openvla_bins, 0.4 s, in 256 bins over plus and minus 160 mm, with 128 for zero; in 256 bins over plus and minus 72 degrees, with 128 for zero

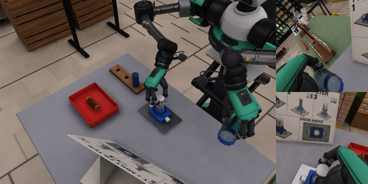R 91 38 915, 27 87 42, -81 44 -38, 20, tips 19 27 124, 25 60 125, 3 64 123, -10 43 56, -22 42 51. L 292 109 688, 5 67 74, -42 -66 62, 47, tips 15 -13 124, 24 -75 125, 7 -74 125, -10 -43 56, -22 -42 50. Base. Camera 809, -5 -67 -74

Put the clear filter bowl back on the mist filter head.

128 126 126 128 128 128 59 130 95 142 132 144 134 126 146 135 128 128 128 128 128 128 128 128 128 128 128 128 86 128 128 128 128 128 128 128 128 128 128 128 128 128 128 128 128 128 128
